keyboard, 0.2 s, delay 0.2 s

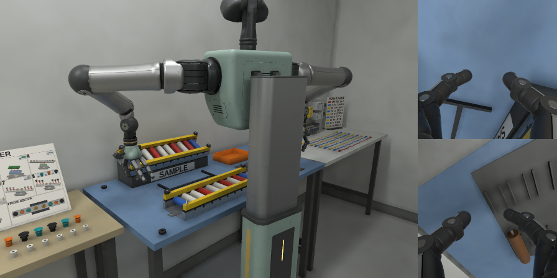R 542 461 1656, 0 100 0, -95 0 -32, 40, tips 0 -30 145, 23 102 130, 0 28 147, -23 103 129. L -340 464 1214, 1 100 0, -82 0 57, 37, tips 0 28 145, 23 -101 131, 0 -27 147, -23 -103 129. Base. Camera 579, 0 23 97, 100 0 0

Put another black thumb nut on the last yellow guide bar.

L> a39 w33 q1
